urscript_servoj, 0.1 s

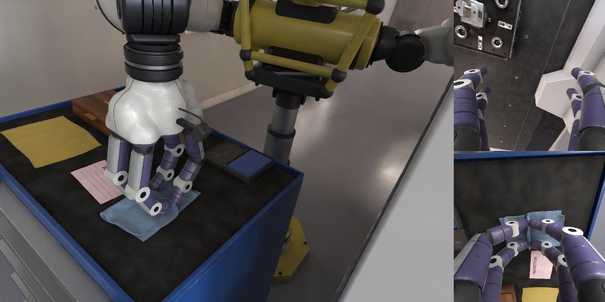R joints 103 5 -98 50 105 -93 61, 880 -57 21, 0 1 -100, 96 -28 0, 0, tips 29 -15 231, 29 10 229, -29 12 230, -29 -13 231. L joints 2 114 3 87 -66 95 -92, 516 867 134, 0 0 -100, 0 -100 0, 202, tips 29 117 235, 29 -117 234, -29 -117 234, -29 117 234. Torso joints 547. Camera 1250 206 417, -79 -29 -54, -40 91 10
servoj([1.8046, 0.0861, -1.7036, 0.8672, 1.8257, -1.6252, 1.0560]) # right
rq_move(255) # right
set_thumb([0.029, -0.015, 0.231]) # right
set_index([0.029, 0.010, 0.229]) # right
set_middle([-0.029, 0.012, 0.230]) # right
set_ring([-0.029, -0.013, 0.231]) # right
servoj([0.0332, 1.9855, 0.0441, 1.5227, -1.1590, 1.6617, -1.5971]) # left
rq_move(0) # left
set_thumb([0.029, 0.117, 0.235]) # left
set_index([0.029, -0.117, 0.234]) # left
set_middle([-0.029, -0.117, 0.234]) # left
set_ring([-0.029, 0.117, 0.234]) # left
set_torso([0.547])

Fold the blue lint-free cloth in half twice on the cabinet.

servoj([1.7979, 0.0809, -1.7110, 0.8650, 1.8204, -1.6238, 1.0569]) # right
set_thumb([0.029, 0.002, 0.224]) # right
set_index([0.029, -0.012, 0.219]) # right
set_middle([-0.029, -0.014, 0.218]) # right
set_ring([-0.029, 0.013, 0.218]) # right
servoj([0.0281, 1.9870, 0.0469, 1.5203, -1.1575, 1.6610, -1.5980]) # left
